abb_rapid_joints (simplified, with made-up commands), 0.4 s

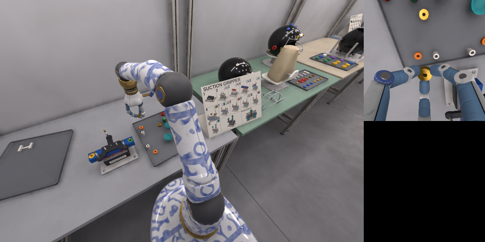R joints 9 34 23 76 -13 73 -126, 589 47 138, 0 0 -100, -76 65 0, 18, tips 0 -17 146, 16 10 146, -14 8 146. Torso joints 513. Base. Head -30 47. Camera 9 111 657, 59 -34 -73, -50 -87 0
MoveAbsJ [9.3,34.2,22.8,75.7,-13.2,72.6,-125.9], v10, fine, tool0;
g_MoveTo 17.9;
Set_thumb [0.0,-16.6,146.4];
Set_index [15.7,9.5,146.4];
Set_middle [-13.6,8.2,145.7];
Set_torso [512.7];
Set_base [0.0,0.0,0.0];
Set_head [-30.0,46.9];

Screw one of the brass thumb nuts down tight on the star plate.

MoveAbsJ [5.1,30.4,25.9,76.3,-13.0,76.4,-126.3], v200, fine, tool0;
g_MoveTo 2.9;
Set_thumb [0.0,-9.6,143.4];
Set_index [6.7,2.5,141.4];
Set_middle [-6.6,4.2,142.7];
